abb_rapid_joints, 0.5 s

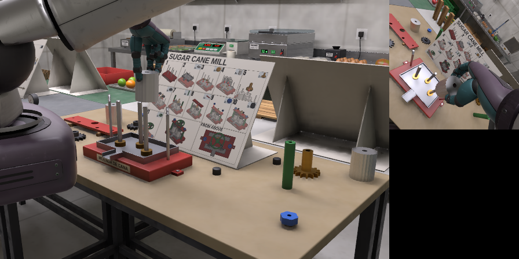R joints 27 67 98 116 -99 68 64, 438 280 245, 0 0 -100, 83 55 0, 50, tips 15 13 124, 24 77 125, 6 78 125, -10 42 56, -22 42 51. Torso joints 783. Base. Camera -14 -616 391, 53 80 -28, 83 -55 1
MoveAbsJ [26.9,67.4,97.7,115.8,-99.2,67.7,63.8], vmax, fine, tool0;
g_MoveTo 49.8;
Set_thumb [15.2,13.1,124.5];
Set_index [23.6,77.4,125.3];
Set_middle [6.3,78.4,125.4];
Set_ring [-9.8,42.5,56.0];
Set_little [-22.1,42.3,50.7];
Set_torso [783.4];
Set_base [0.0,0.0,0.0];

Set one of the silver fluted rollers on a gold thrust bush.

MoveAbsJ [25.9,68.0,96.1,116.5,-100.8,66.6,64.9], vmax, fine, tool0;
g_MoveTo 34.8;
Set_thumb [16.3,37.2,120.4];
Set_index [22.3,66.6,124.3];
Set_middle [6.2,65.2,122.2];
Set_ring [-9.9,42.6,55.8];
Set_little [-21.8,42.3,50.6];
Set_base [0.0,0.2,0.0];
